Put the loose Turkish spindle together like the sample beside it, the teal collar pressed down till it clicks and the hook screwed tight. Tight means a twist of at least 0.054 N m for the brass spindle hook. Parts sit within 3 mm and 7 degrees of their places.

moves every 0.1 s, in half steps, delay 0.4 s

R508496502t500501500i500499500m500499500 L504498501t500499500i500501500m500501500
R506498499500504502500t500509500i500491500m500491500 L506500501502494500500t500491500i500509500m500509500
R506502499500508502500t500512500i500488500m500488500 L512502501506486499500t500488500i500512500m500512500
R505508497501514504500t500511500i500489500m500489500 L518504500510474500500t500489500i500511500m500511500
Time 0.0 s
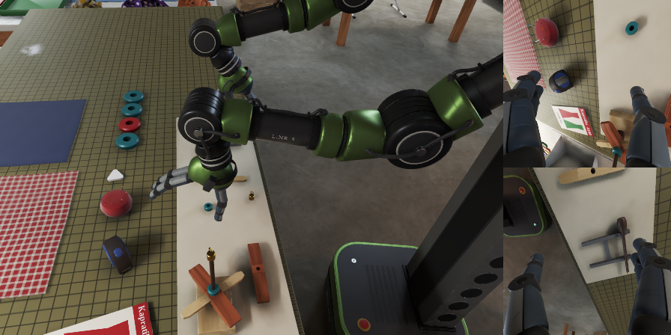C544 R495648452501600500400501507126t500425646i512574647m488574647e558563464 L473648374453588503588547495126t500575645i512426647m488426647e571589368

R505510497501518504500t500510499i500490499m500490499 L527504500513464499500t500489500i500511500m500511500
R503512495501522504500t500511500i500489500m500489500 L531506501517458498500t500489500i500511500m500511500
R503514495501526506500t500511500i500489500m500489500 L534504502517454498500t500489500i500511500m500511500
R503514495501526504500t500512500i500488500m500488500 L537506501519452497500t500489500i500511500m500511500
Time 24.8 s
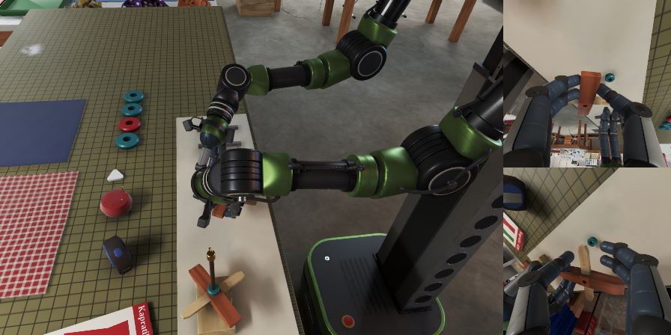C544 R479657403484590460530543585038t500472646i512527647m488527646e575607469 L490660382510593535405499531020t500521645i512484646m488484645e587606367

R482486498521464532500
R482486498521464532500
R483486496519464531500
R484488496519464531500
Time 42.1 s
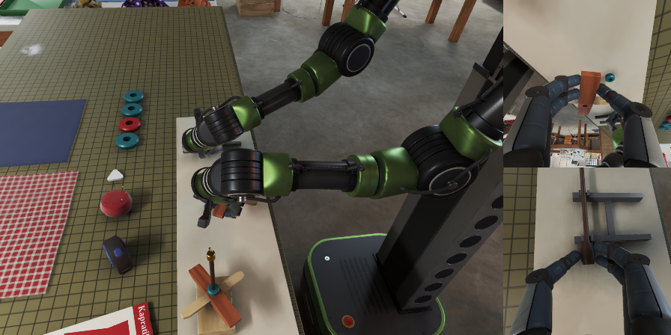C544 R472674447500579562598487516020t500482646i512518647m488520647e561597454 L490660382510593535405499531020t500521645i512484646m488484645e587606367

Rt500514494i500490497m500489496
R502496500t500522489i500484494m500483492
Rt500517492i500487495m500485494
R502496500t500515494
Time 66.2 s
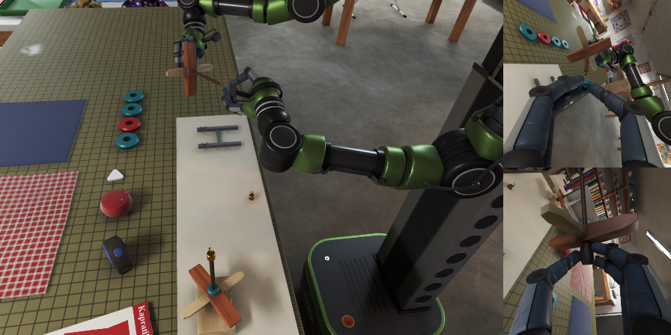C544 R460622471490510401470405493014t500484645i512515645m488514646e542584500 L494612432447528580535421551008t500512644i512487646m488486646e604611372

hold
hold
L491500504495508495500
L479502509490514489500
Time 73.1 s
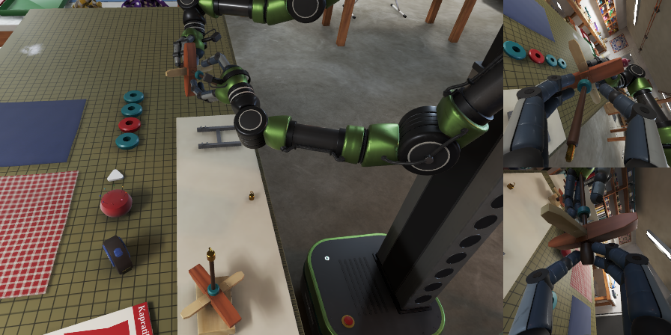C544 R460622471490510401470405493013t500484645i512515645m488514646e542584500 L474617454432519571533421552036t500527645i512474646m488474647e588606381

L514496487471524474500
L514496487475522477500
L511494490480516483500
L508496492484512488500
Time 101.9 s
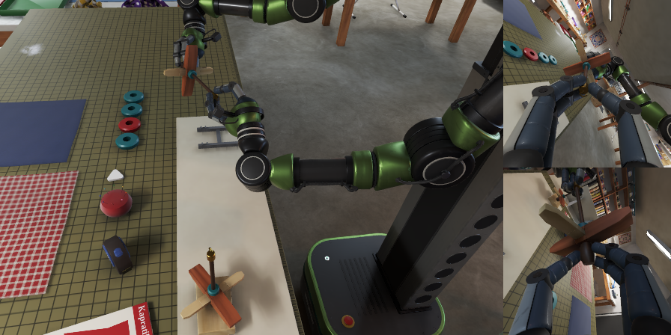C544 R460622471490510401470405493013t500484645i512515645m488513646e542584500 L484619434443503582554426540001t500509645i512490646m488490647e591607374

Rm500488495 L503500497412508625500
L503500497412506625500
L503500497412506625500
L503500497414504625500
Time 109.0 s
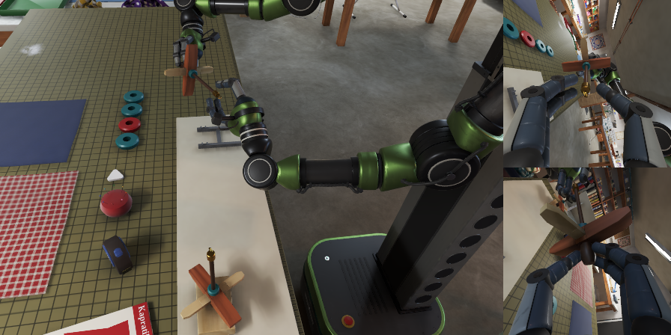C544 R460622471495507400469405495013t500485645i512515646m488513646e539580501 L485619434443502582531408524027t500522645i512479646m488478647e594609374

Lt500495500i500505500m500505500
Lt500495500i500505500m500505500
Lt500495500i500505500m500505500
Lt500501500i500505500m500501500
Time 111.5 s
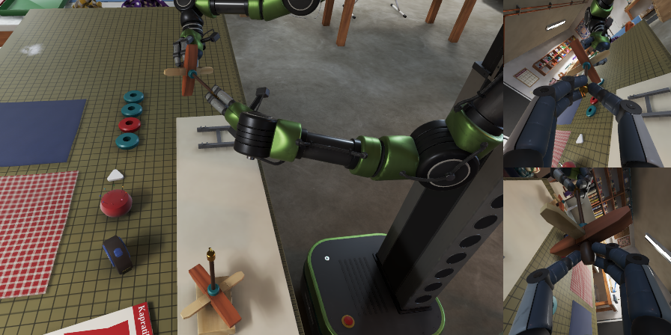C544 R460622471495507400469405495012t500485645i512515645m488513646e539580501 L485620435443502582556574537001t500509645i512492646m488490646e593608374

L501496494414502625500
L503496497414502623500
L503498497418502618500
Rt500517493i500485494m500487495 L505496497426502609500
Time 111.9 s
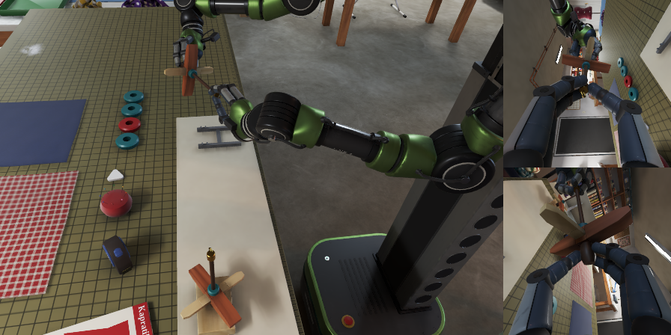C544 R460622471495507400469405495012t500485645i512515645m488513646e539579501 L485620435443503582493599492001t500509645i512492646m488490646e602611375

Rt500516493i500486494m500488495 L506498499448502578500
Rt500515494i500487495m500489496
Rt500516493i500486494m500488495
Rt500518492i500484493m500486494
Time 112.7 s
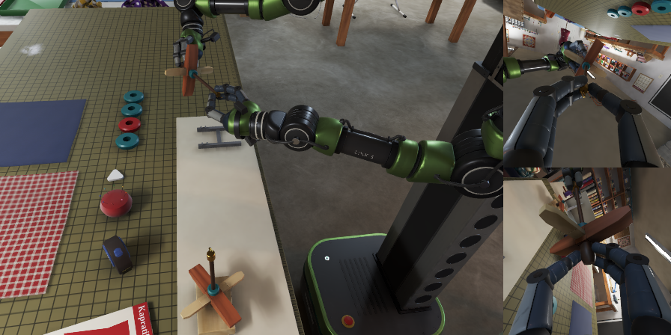C544 R460622471495507400469405495012t500485645i512515645m488513646e539579501 L484620434443503582421523444001t500509645i512492646m488490646e613613374

Lt500495498i500502499m500505498
Lt500505499i500494500m500496499
Lt500515501i500484501m500486500
Lt500518501i500482501m500484500
Rt500519492i500483493m500485494 Lt500515501i500484501m500485501
Rt500514494i500487494m500489495 Li500492500m500492500
Lm500497500
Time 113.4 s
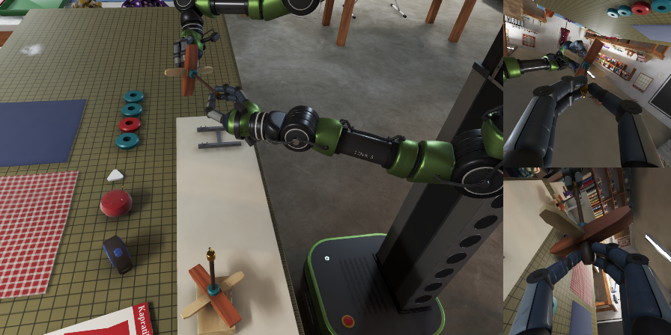C544 R460622471495507400469405495012t500485645i512515645m488513646e539579501 L484620434443503582421523444002t500510645i512491646m488489646e614613374

hold
Ri500487495 L502498499512498484500
L504498499532498454500
L504498499554496423500
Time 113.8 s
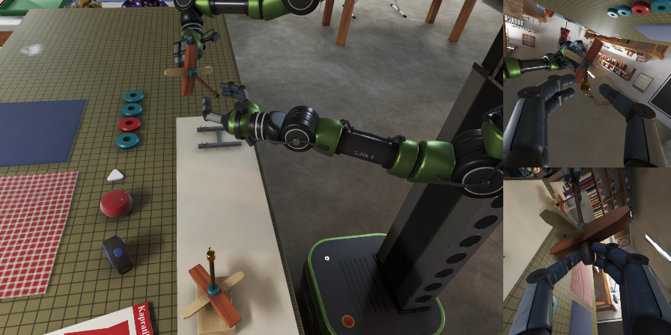C544 R460622471495507400469405495012t500485645i512515645m488513646e539579501 L484620434443503582421523444037t500527646i512473647m488473647e614613374

L504498499570496400500
R505498497498498500500 L504498499579496388500
L504500499581496382500
L504498499583498380500
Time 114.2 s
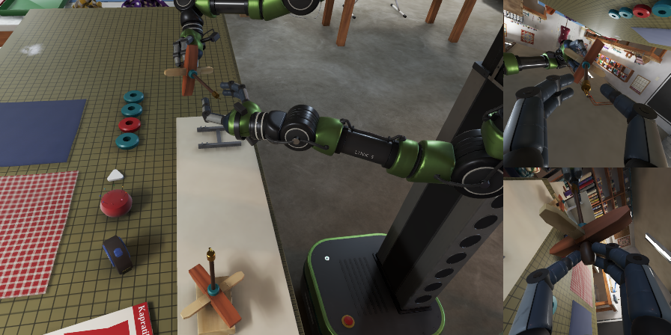C544 R460622471495507400469405495012t500485645i512515645m488513646e539579501 L484620434442502581423532445038t500528646i512473647m488473647e613613374

L504500499583498380500
R503496497 L506498499583498380500
R503496497500498498500 L506498499583496380500
L504498499583496380500
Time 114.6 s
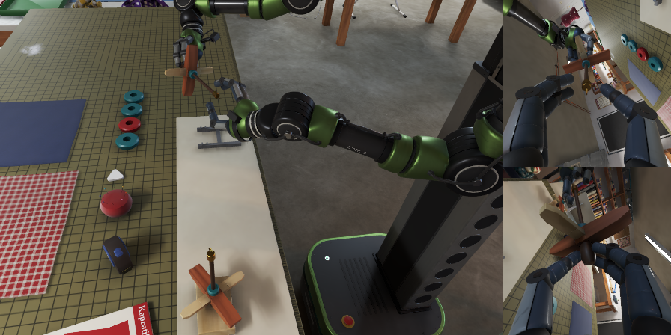C544 R460622471495507400469405495012t500485645i512515645m488513646e538579501 L484620434441502581453580464038t500528646i512473647m488473647e608612374

L503498497585496381500
L503498497584496383500
R503496497 L501498496584496383500
L502498499586496383500
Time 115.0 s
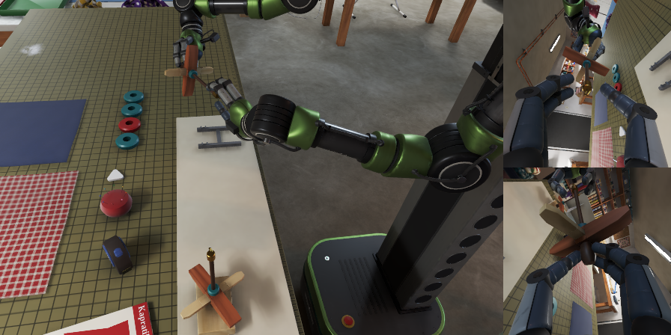C544 R460622471496506400469405495012t500485645i512515645m488513646e538578501 L485620434441504581524596513038t500528646i512473647m488473647e599610374

L503496497586496383500
L503496497586496383500
R504496499498500500500 L503494497586496383500
L502496499586494383500
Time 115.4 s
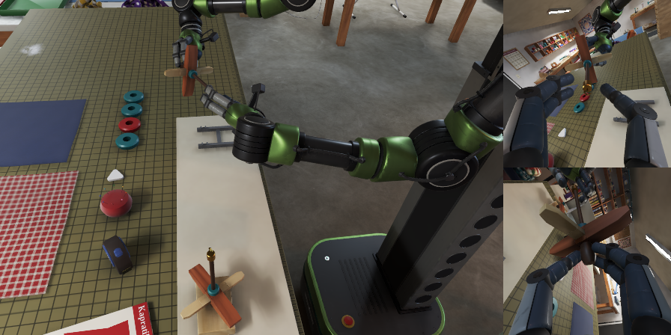C544 R460622471496507400468405495012t500485645i512515645m488513646e537577502 L485620434441505581573547550038t500528646i512473647m488473647e592608373

L502496499586494383500
L503498497578494393500
L501496496565496413500
L503498497546496439500
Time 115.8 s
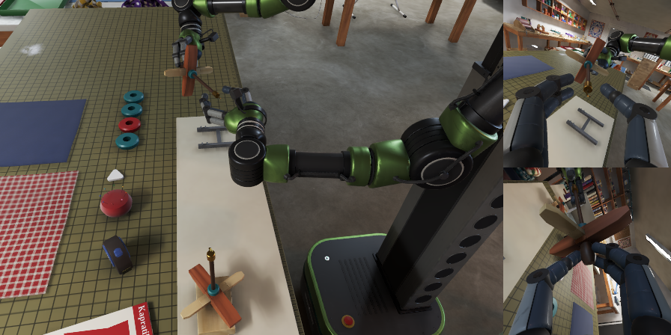C544 R460622471496507400468405495012t500485645i512515645m488513646e537577502 L485620434442505581577469556038t500528646i512473647m488473647e589607373

L503498497527498467500
hold
hold
L502498499
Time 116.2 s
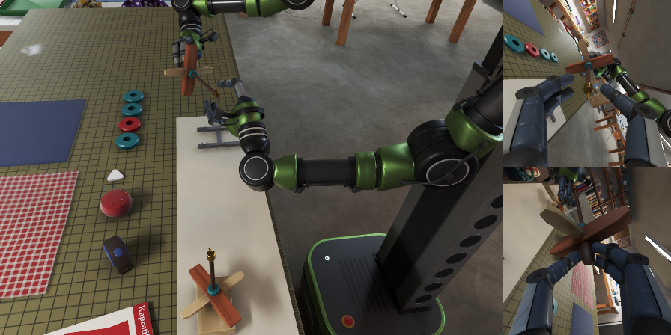C544 R460622471496506400468405496012t500485645i512515645m488513646e536576502 L484620434442504582537413531038t500528646i512473647m488473647e593608374

hold
hold
hold
hold
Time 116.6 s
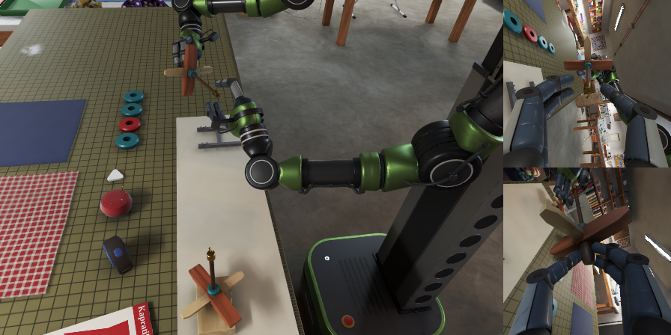C544 R460622471496506400468405496012t500485645i512515645m488513646e536576502 L484620434442504582524405521038t500528646i512473647m488473647e595609374

hold
R507496498
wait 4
Lt500496500i500504500m500504500
Lt500495500i500505500m500505500
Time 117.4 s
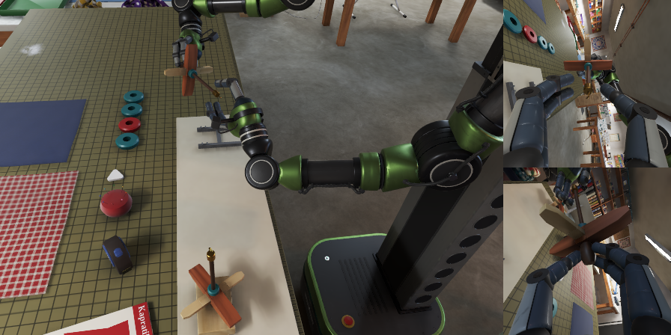C544 R460622471496506400468405496012t500485645i512515645m488513646e537577502 L484620434442503582524405521038t500528646i512473647m488473647e595609374

Lt500495500i500505500m500505500
Lt500495500i500505500m500505500
Lt500495500i500505500m500505500
Lt500495500i500505500m500505500
Lt500495500i500505500m500505500
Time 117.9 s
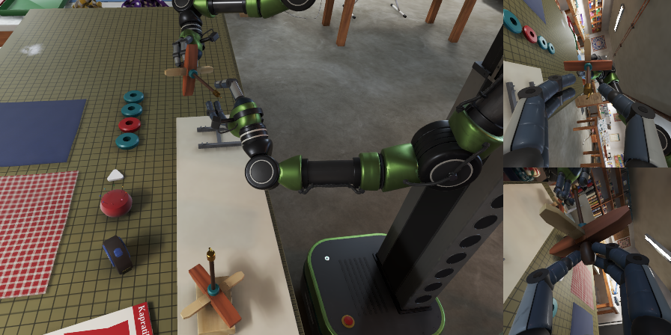C544 R460622471496506400468405496012t500485645i512515645m488513646e537577502 L484620434442503582524405521033t500526646i512475647m488475647e595609374

Lt500495500i500505500m500505500
Lt500495500i500505500m500505500
Lt500495500i500505500m500505500
Lt500495500i500505500m500505500
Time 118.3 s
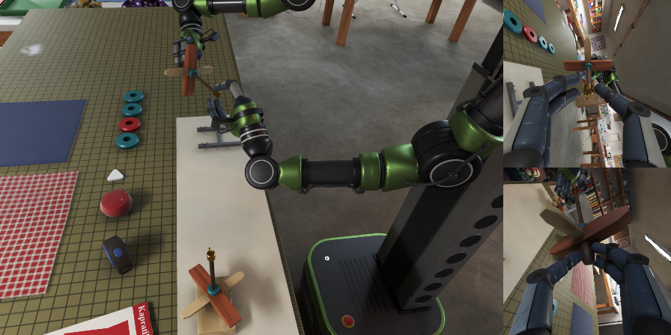C544 R460622471496506400468405496012t500485645i512515645m488513646e537577502 L484620434442503582524405521021t500519646i512481647m488481647e595609374

Lt500495500i500505500m500505500
L502498499497500505500t500500499i500505500m500501500
L504498499478500532500t500501500i500505500
L504496501456502563500i500505500
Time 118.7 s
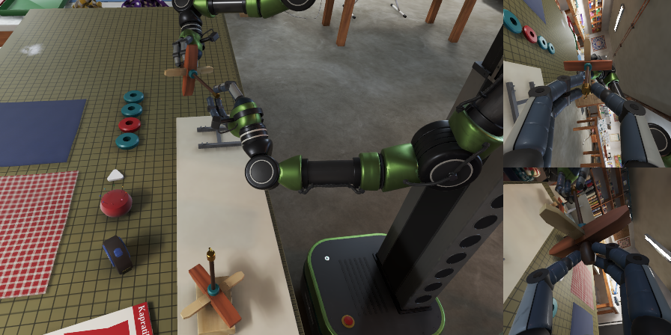C544 R460622471496506400468405496012t500485645i512515645m488513646e537577502 L484620434442503582524405521010t500514646i512487647m488487647e595609374

Rt500517493i500485494m500486494 L504496501433504595500t500496499i500501499m500503499
R503498497t500514494i500487494m500488495 L504496501423506611500t500493498i500502498m500505498
L504498501415508619500t500493497m500506498
Ri500487495 L506500499413508621500t500493497i500504498m500506498
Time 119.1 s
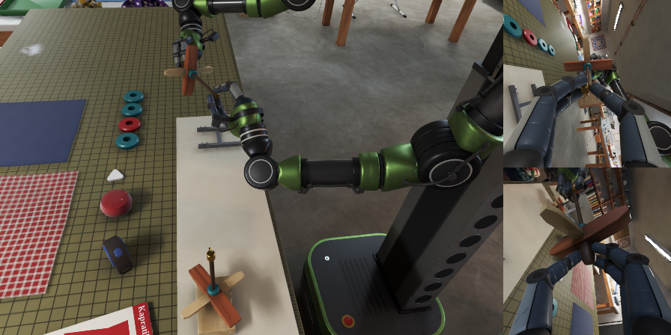C544 R460622471496506400468405496012t500485645i512515645m488513646e537577502 L484620434442503581531409526006t500513646i512492647m488488647e595609374

R505496497 L504498499412508623500i500505498m500506498
L505500497412506623500t500494498i500505498m500507498
L503500497412506623500m500507497
L503502497412506623500t500493497i500503499
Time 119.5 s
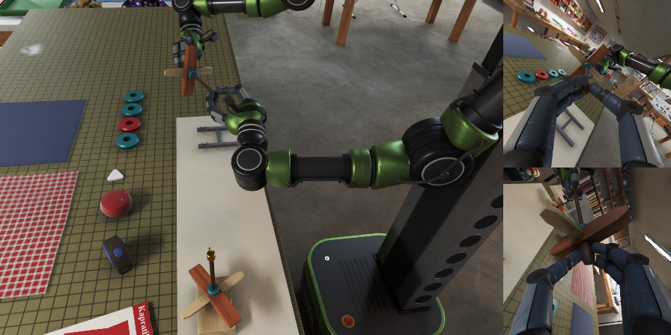C544 R460622471496506400468405496012t500485645i512515645m488513646e537577502 L485619435442503581574459554002t500510645i512493646m488489646e590607373

L501500496410506622500m500507497
L501500496410504622500
L501500496412504625500
L501498496412504625500
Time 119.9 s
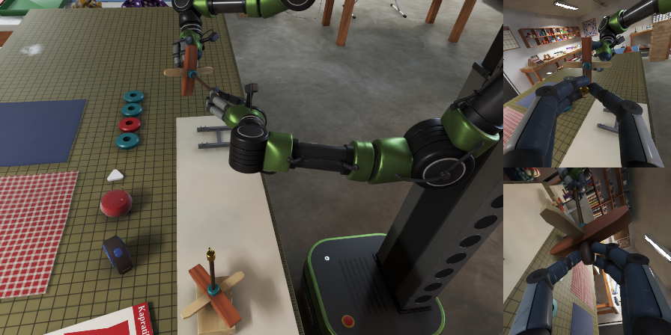C544 R460622471496506400468405496012t500485645i512515645m488513646e537577502 L485620435442503582575540552000t500510645i512495645m488490646e590607373

L501498496412504625500
L503498497412502623500
L503498497412502623500
L505496497414504623500
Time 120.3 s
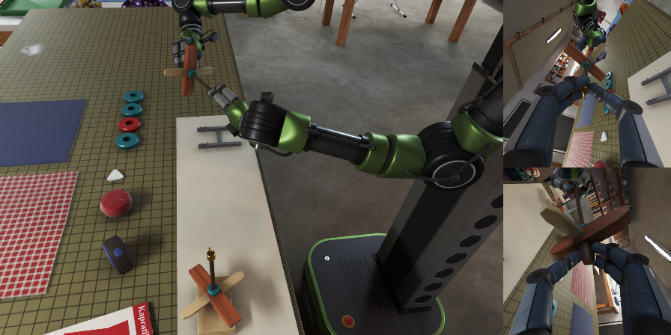C544 R460622471496506400468405496012t500485645i512515645m488513646e537577502 L485620435443503582527595515000t500509645i512496645m488490646e597609374

L504496499417504620500
L504496499424504609500
L506498499448502578500
L504498499471500542500
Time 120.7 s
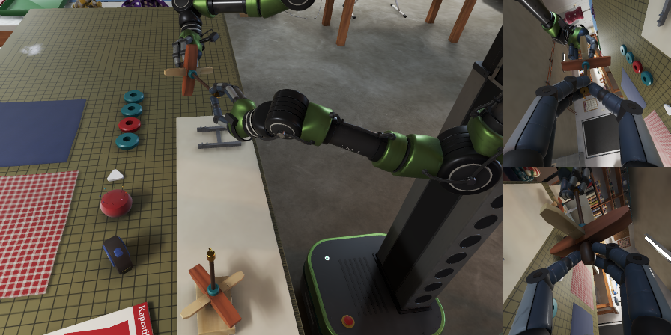C544 R460622471496506400468405496012t500485645i512515645m488513646e537577502 L484620434442504582461587468000t500509645i512496645m488490646e606612375

hold
hold
hold
Li500501500m500508497
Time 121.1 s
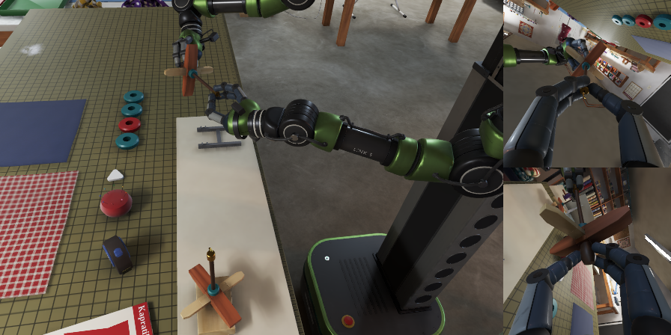C544 R460622471496506400468405496012t500485645i512515645m488513646e536577502 L484620434442504582425536445000t500509645i512496645m488490646e613613374

Lt500497499m500504499
Lt500501500i500501500m500501500
Lt500502500i500499500m500499500
Lt500503500i500497500m500497500
Lt500503500i500495500m500496500
Lt500508500i500487500m500491500
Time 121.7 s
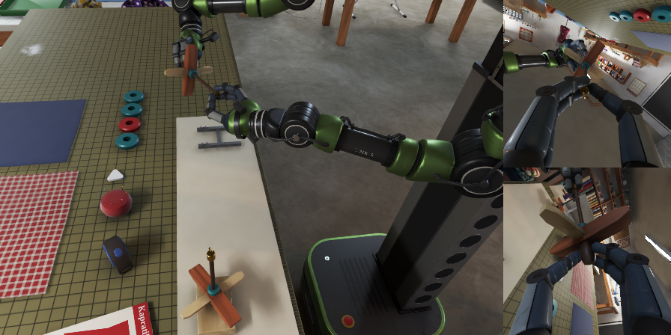C544 R460622471496506400468405496012t500485645i512515645m488513646e536577502 L484620434442504581424532444001t500510645i512495645m488489647e613613374

Lt500515500i500476500m500483499
Li500479501m500487500
Li500488501m500492500
hold
L504498499512498486500
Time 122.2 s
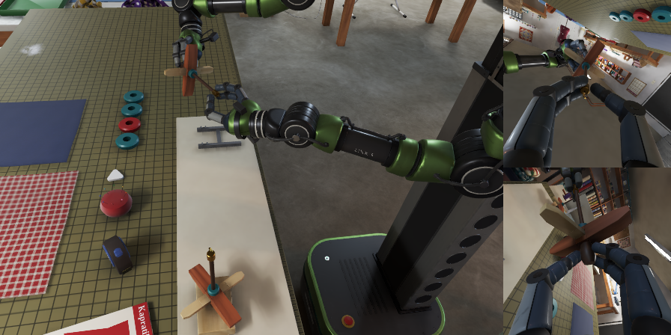C544 R460622471496506400468405496012t500485645i512515645m488513646e536576502 L484620434442504581424532444009t500515645i512491645m488485647e613613374

L506498499533496459500
L506498499555492429500i500501500
L506500499572492407500
L506502499581490396500
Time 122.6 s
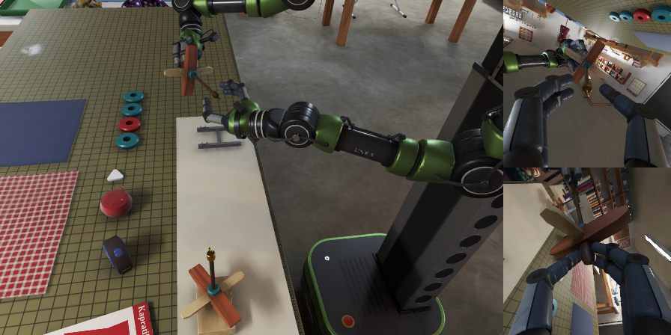C544 R460622471496506400468405496012t500485645i512515645m488513646e537577502 L484620434442503581424532444038t500527645i512472646m488473646e613613374

L506502499584488391500
L504500501585484389500
L504500501583482389500
L504498501582480386500
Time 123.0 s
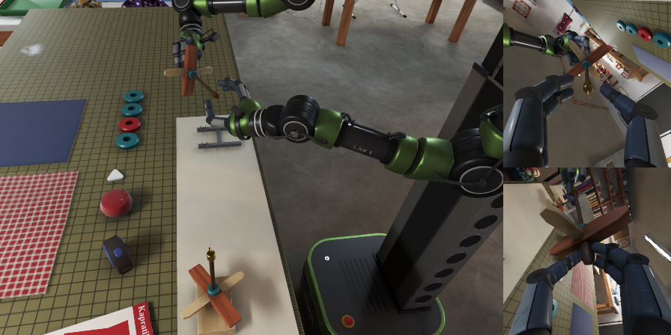C544 R460622471496506400468405496012t500485645i512515645m488513646e537577502 L485620434440502580436559451038t500528645i512473646m488473646e612613374

L504496501578478385500
L504494501574478382500
L504496499571480379500
L502496499569484379500
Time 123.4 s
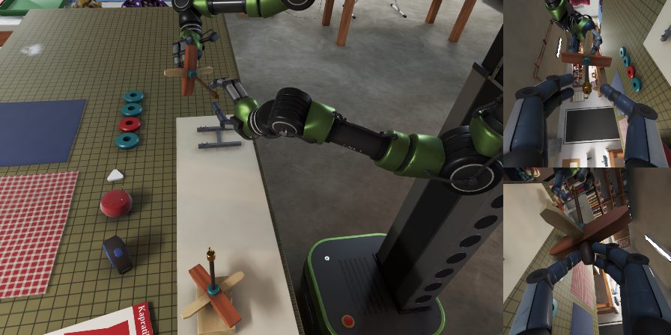C544 R460622471496506400468405496012t500485645i512515645m488513646e537577502 L485620435434503575496600492037t500528645i512473646m488473646e606612375

L499496498569486377500
L499494498567490377500
L497494495567494377500
L497494495569498377500
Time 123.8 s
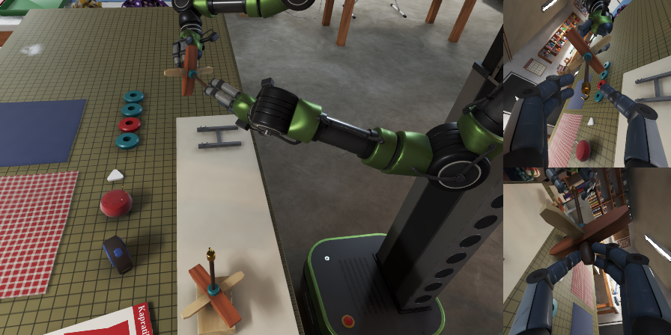C544 R460622471496506400468405496012t500485645i512515645m488513646e537577502 L485620435431516570554577536037t500528645i512473646m488473646e599610375

L497494495571500377500
L497494495573500380500
L498496493575502380500
L498498493571502394500
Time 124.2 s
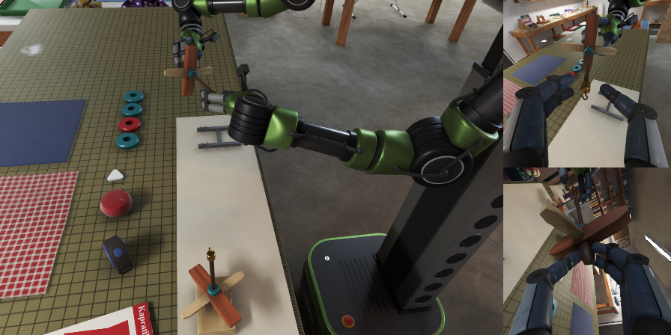C544 R460622471496506400468405496012t500485645i512515645m488513646e537577502 L485620435440531574580519557037t500528645i512473646m488473646e589607374

L498500493560500414500
L499500496543498443500
L503500497524498469500
L502498499
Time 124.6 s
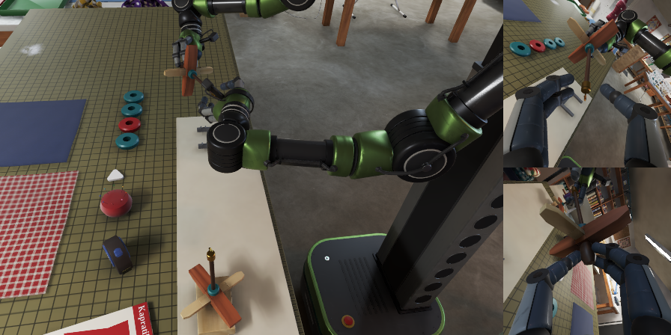C544 R460622471496506400468405496012t500485645i512515645m488513646e537577502 L484620435463533587567445550037t500528645i512473646m488473646e579602373

L502498499503500497500
L502498499
hold
hold
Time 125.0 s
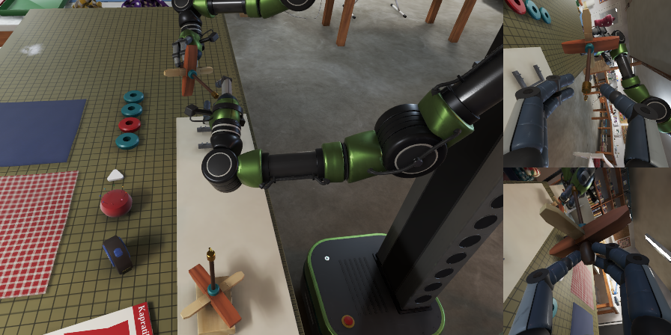C544 R460622471496506400468405496012t500485645i512515645m488513646e537577502 L484620434476518595532409526037t500528645i512473646m488473646e575599373

L500496498500502500500
L500494500502506500500
hold
L500496498
hold
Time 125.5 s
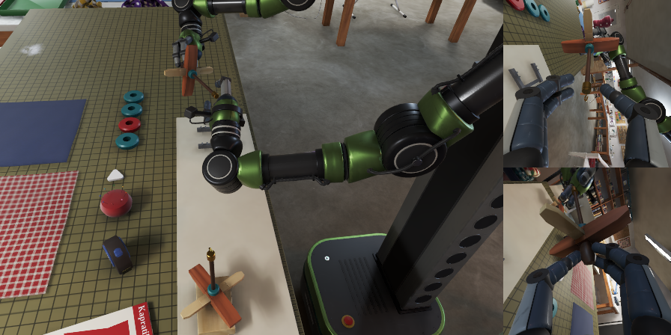C544 R460622471496506400468405496012t500485645i512515645m488513646e537577502 L483620434476517596529407523037t500528645i512473646m488473646e575599373

hold
hold
Lt500497500i500503500m500504500
Li500504500m500505500
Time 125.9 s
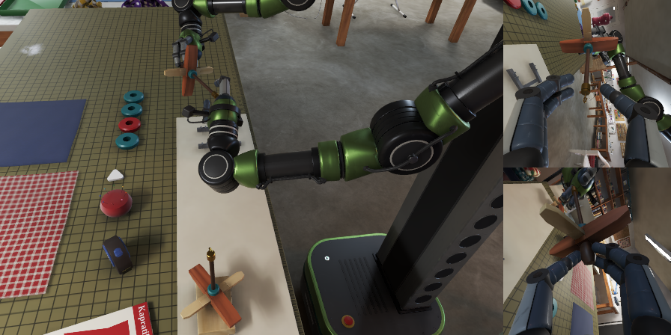C544 R460622471496506400468405496012t500485645i512515645m488513646e537577502 L483619434479516596529407522037t500528645i512473646m488473646e572598373

Lt500496500i500504500
Lt500496500i500504500m500505500
Li500504500m500505500
Lt500496500i500504500
Li500504500m500505500
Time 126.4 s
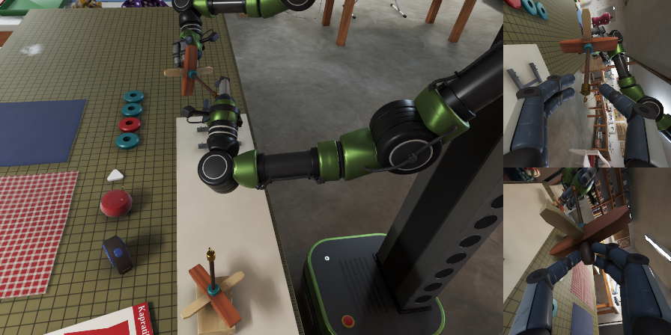C544 R460622471496506400468405496012t500485645i512515645m488513646e537577502 L483619434479516596529407522033t500526645i512475646m488476646e572598373

L504498499t500496500i500504500m500505500
Li500504500
Lt500497500i500504500m500505500
Lt500497500i500504500m500505500
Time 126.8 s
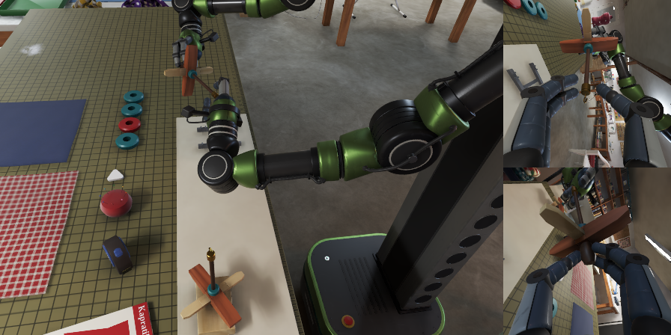C544 R460622471496506400468405496012t500485645i512515645m488513646e537577502 L483619434479516596529407522025t500522645i512479646m488481646e572598373

Lt500497500i500504500m500505500
Lt500497500i500504500m500505500
Lt500497501i500504500m500505500
Lt500497501i500504500m500505500
